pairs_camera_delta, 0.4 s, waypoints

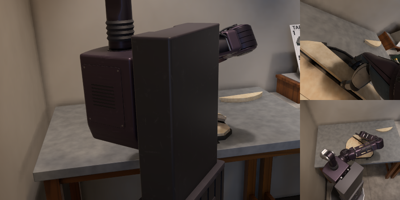R 172 35 1369, -10 98 18, 57 -9 81, 43, tips 13 13 105, 18 68 105, 3 69 106, -11 69 102, -23 64 92. Base. Camera 527, -5 -95 -32

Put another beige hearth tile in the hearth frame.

position x=+0 y=+7 z=+3 rotation rx=-0.1 ry=+0.1 rz=-0.4 grip=-15 thumb thumb_x=+3 thumb_y=+37 thumb_z=-12 index index_x=+0 index_y=-20 index_z=-4 middle middle_x=+0 middle_y=-13 middle_z=-3 ring ring_x=+1 ring_y=-5 ring_z=-1 little little_x=+0 little_y=+0 little_z=+0 | base forward=+0 left=+0 turn_left=+0.0
